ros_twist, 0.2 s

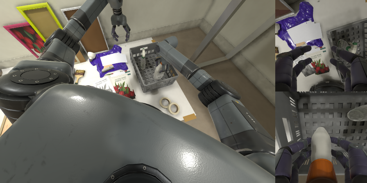R 691 75 173, 0 0 -100, 70 71 0, 51, tips 22 -35 175, 22 35 175, -22 35 175, -22 -34 175. L 695 476 347, 0 0 -100, 44 -90 0, 59, tips 23 39 176, 22 -39 175, -22 -39 176, -22 39 176. Camera 99 27 879, 36 18 -92, 45 -89 0

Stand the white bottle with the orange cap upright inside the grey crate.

right_twist: {linear: {x: 0.000, y: 0.001, z: -0.006}, angular: {x: 0.00, y: 0.00, z: 0.00}}
right_gripper: {position: 0.036}
right_thumb: {thumb_x: 0.001, thumb_y: -0.030, thumb_z: 0.020}
right_index: {index_x: 0.000, index_y: 0.053, index_z: 0.038}
right_middle: {middle_x: 0.000, middle_y: 0.052, middle_z: 0.033}
right_ring: {ring_x: 0.000, ring_y: -0.051, ring_z: 0.033}
left_twist: {linear: {x: 0.000, y: 0.000, z: 0.000}, angular: {x: 0.00, y: 0.00, z: 0.00}}
left_gripper: {position: 0.059}
left_thumb: {thumb_x: 0.000, thumb_y: 0.000, thumb_z: 0.000}
left_index: {index_x: 0.000, index_y: 0.000, index_z: 0.000}
left_middle: {middle_x: 0.000, middle_y: 0.000, middle_z: 0.000}
left_ring: {ring_x: 0.000, ring_y: 0.000, ring_z: 0.000}
